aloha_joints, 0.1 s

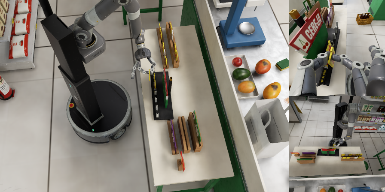R joints 43 38 11 136 104 -69 109, 260 -382 147, -34 -71 -61, -86 50 -10, 0, tips 0 -28 175, 30 103 172, 0 -6 164, -30 103 172. Torso joints 855. Base. Camera -464 -1206 1798, 31 37 -87, 75 -66 -1
[0.755, 0.669, 0.201, 2.382, 1.821, -1.205, 1.894, 0.00, 0.000, -0.028, 0.175, 0.030, 0.103, 0.172, 0.000, -0.006, 0.164, -0.030, 0.103, 0.172, 0.855, 0.000, 0.000, 0.000]

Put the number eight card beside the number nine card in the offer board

[0.859, 0.648, 0.158, 2.381, 1.697, -1.148, 1.844, 0.00, 0.000, -0.011, 0.169, 0.030, 0.103, 0.172, 0.000, -0.018, 0.156, -0.030, 0.103, 0.172, 0.855, 0.000, 0.000, 0.000]
